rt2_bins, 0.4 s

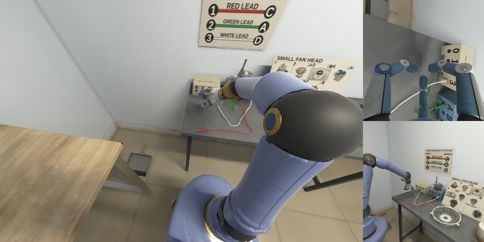R 567 115 890, 49 43 -76, 86 -38 34, 22, tips 0 -19 133, 17 10 132, -16 10 132. Base. Camera 16 164 1350, 64 11 -76, 17 -99 0

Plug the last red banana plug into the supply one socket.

0 78 111 124 124 131 216 215 128 128 128 128 128 128 128 128 128 128 128 128
